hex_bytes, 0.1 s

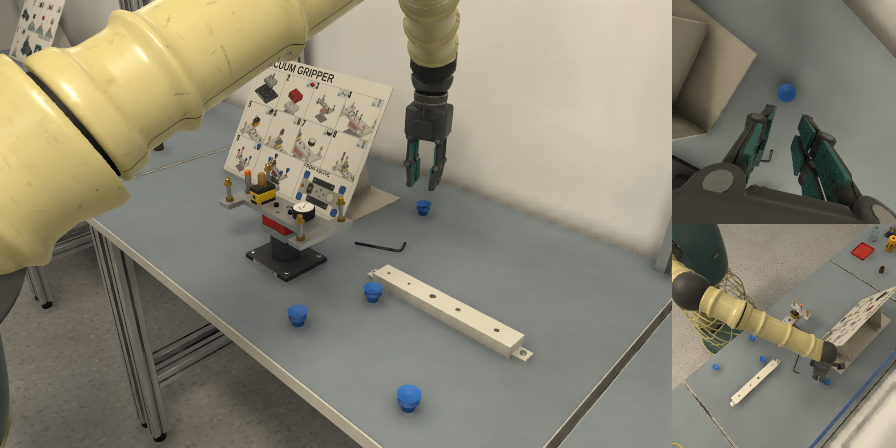R 175 472 1047, -1 100 -1, 90 0 -43, 32. Camera 576, 0 48 87, 100 1 0

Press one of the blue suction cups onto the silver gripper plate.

87A7F187380880A844B6E
